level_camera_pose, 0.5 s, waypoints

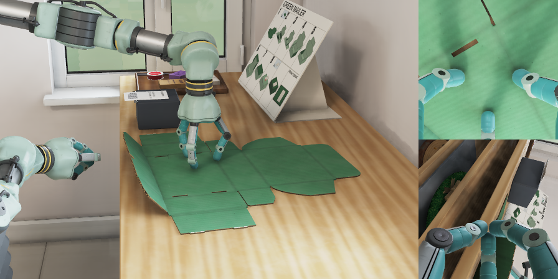R -273 565 1428, 48 31 82, 39 -91 11, 4, tips 0 -10 147, 8 5 147, -9 5 147. L -23 557 1418, 0 100 0, 97 0 24, 62, tips 0 39 146, 33 -19 147, -33 -20 146. Base. Camera 1355, 0 34 94, 100 0 0
R432641607548531582539409511004t500500500i500500500m500500500 L494639604500600500597500524062t500500500i500500500m500500500 B500500500

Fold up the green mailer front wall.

R438639603549531582534407514003t500500501 L494641604500600500597500524066t500500501i501499501m495500502
